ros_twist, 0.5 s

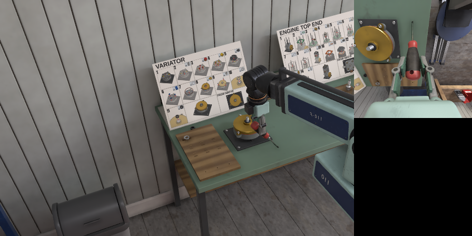R 136 -472 136, -6 1 -100, -4 100 1, 32. Base. Camera 714 546 1120, -20 -76 -62, -94 33 -11

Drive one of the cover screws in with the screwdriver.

twist: {linear: {x: -0.100, y: -0.005, z: 0.018}, angular: {x: 0.03, y: -0.90, z: 0.00}}
gripper: {position: 0.023}
cmd_vel: {linear: {x: 0.000, y: 0.000}, angular: {z: 0.000}}
